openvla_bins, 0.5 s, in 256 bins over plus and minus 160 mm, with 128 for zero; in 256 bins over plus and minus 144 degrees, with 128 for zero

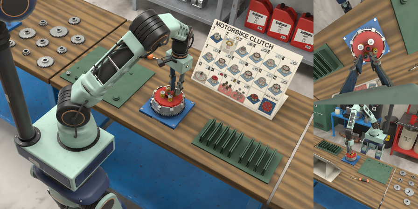R 79 -69 1610, -5 69 72, -68 -55 49, 25. Base. Camera 2113, 5 -69 -72

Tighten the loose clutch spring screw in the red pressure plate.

128 128 128 129 123 123 45 128 128 128
